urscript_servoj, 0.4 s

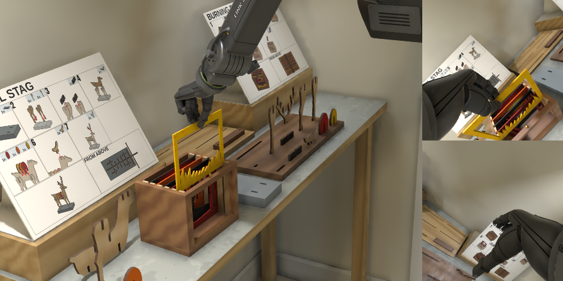R joints 126 27 -99 112 -95 81 -95, 473 -25 519, 0 0 -100, 100 0 0, 81, tips 13 -10 103, 18 89 104, 3 89 105, -11 90 102, -24 88 86. L joints 11 121 -66 120 68 14 28, 329 472 266, 11 -7 -99, -98 17 -12, 0, tips 12 -31 104, 20 -44 105, 6 -41 105, -9 -36 47, -18 -36 43. Torso joints 879. Base. Camera -469 1533 763, 54 -75 -38, -82 -57 -5
servoj([2.1991, 0.4705, -1.7363, 1.9544, -1.6507, 1.4163, -1.6507]) # right
rq_move(0) # right
set_thumb([0.013, -0.010, 0.103]) # right
set_index([0.018, 0.089, 0.104]) # right
set_middle([0.003, 0.089, 0.105]) # right
set_ring([-0.011, 0.090, 0.102]) # right
set_little([-0.024, 0.088, 0.086]) # right
servoj([0.1881, 2.1185, -1.1463, 2.0943, 1.1899, 0.2440, 0.4837]) # left
rq_move(255) # left
set_thumb([0.012, -0.031, 0.104]) # left
set_index([0.020, -0.044, 0.105]) # left
set_middle([0.006, -0.041, 0.105]) # left
set_ring([-0.009, -0.036, 0.047]) # left
set_little([-0.018, -0.036, 0.043]) # left
set_torso([0.879])
set_base([0.000, 0.000, 0.0000])

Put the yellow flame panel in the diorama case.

servoj([0.2161, 2.0820, -1.1696, 2.0826, 1.2058, 0.2249, 0.4426]) # left
set_thumb([0.011, -0.044, 0.099]) # left
set_index([0.018, -0.039, 0.103]) # left
set_middle([0.005, -0.035, 0.102]) # left
set_little([-0.018, -0.035, 0.043]) # left
set_base([0.000, 0.000, -0.0002])
